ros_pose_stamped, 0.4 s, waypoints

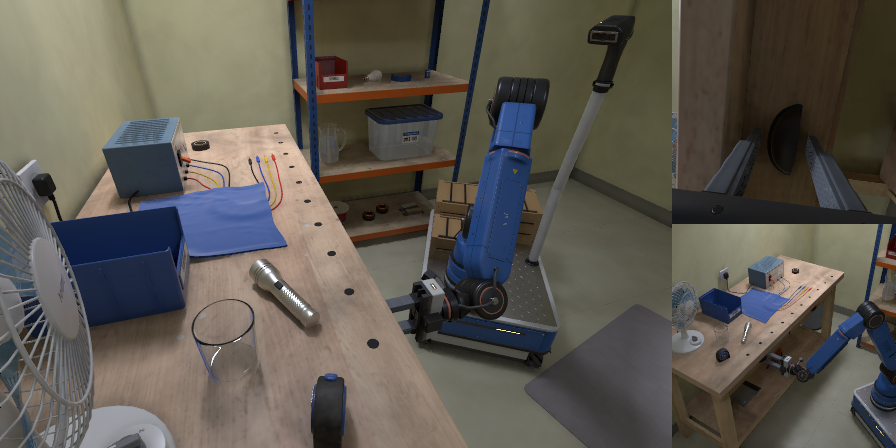R 1042 -373 769, 54 -84 -1, 0 0 -100, 56. Camera 1539 -273 1324, -81 -25 -53, -28 96 -1
pose: {position: {x: 1.0419, y: -0.3733, z: 0.7690}, orientation: {x: -0.199, y: 0.681, z: -0.677, w: 0.197}}
gripper: {position: 0.0557}

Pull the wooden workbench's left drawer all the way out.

pose: {position: {x: 1.0459, y: -0.3794, z: 0.7694}, orientation: {x: -0.198, y: 0.679, z: -0.679, w: 0.198}}
